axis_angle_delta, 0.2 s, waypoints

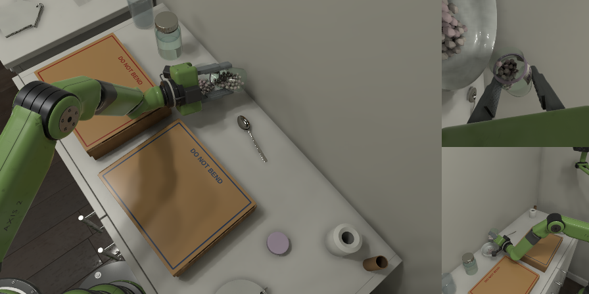R 585 -327 92, 52 -85 -12, 49 18 85, 54. Camera 90 -343 758, 42 2 -91, 13 -99 4

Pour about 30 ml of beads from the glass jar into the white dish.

position: 0.5 0.3 0.1; rotation: 0.96 -0.29 0.01 3.9; gripper: 4.4
